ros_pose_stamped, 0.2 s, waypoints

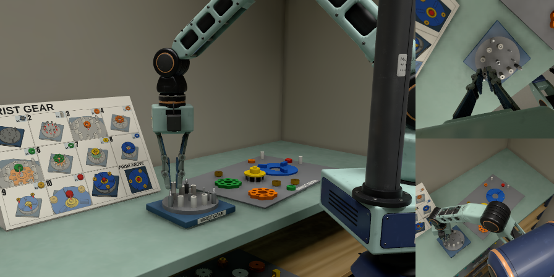R 300 454 89, 0 0 -100, 4 -100 0, 13. Base. Camera -691 492 386, 97 -12 -19, -12 -99 0
pose: {position: {x: 0.3001, y: 0.4536, z: 0.0886}, orientation: {x: -1.000, y: -0.019, z: 0.001, w: 0.002}}
gripper: {position: 0.0128}
base: {forward: 0.0000, left: 0.0000, turn_left: 0.000}

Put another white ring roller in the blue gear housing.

pose: {position: {x: 0.3001, y: 0.4537, z: 0.0846}, orientation: {x: -1.000, y: -0.019, z: 0.001, w: 0.002}}
gripper: {position: 0.0095}
base: {forward: -0.0002, left: 0.0000, turn_left: 0.000}
